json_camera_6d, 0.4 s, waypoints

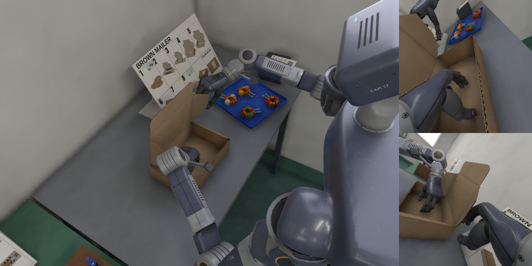R 15 -101 1145, -40 78 48, -76 1 -65, 29, tips 15 24 124, 23 67 125, 6 69 125, -10 40 66, -22 39 60. L -26 133 1089, 5 65 76, -24 74 -63, 62, tips 15 -7 125, 24 -85 125, 6 -84 125, -10 -40 66, -22 -39 59. Base. Camera 922, -6 -66 -75
{"right": {"position": [0.015, -0.101, 1.145], "rotation": [0.510, 0.628, -0.587, -0.760, 0.009, -0.650], "gripper": 0.029, "thumb": [0.015, 0.024, 0.124], "index": [0.023, 0.067, 0.125], "middle": [0.006, 0.069, 0.125], "ring": [-0.010, 0.040, 0.066], "little": [-0.022, 0.039, 0.060]}, "left": {"position": [-0.026, 0.133, 1.089], "rotation": [0.970, 0.151, -0.193, -0.240, 0.742, -0.626], "gripper": 0.062, "thumb": [0.015, -0.007, 0.125], "index": [0.024, -0.085, 0.125], "middle": [0.006, -0.084, 0.125], "ring": [-0.010, -0.040, 0.066], "little": [-0.022, -0.039, 0.059]}, "base": [0.000, 0.000, 0.000]}

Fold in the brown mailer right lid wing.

{"right": {"position": [0.003, -0.073, 1.120], "rotation": [0.289, 0.709, -0.643, -0.784, -0.210, -0.584], "gripper": 0.030, "thumb": [0.015, 0.024, 0.124], "index": [0.025, 0.071, 0.125], "middle": [0.006, 0.069, 0.125], "ring": [-0.010, 0.040, 0.066], "little": [-0.021, 0.039, 0.060]}, "left": {"position": [-0.025, 0.143, 1.098], "rotation": [0.969, 0.147, -0.201, -0.242, 0.742, -0.626], "gripper": 0.043, "thumb": [0.015, -0.022, 0.123], "index": [0.023, -0.078, 0.125], "middle": [0.006, -0.078, 0.124], "ring": [-0.010, -0.040, 0.060], "little": [-0.020, -0.040, 0.054]}, "base": [0.000, 0.000, 0.000]}
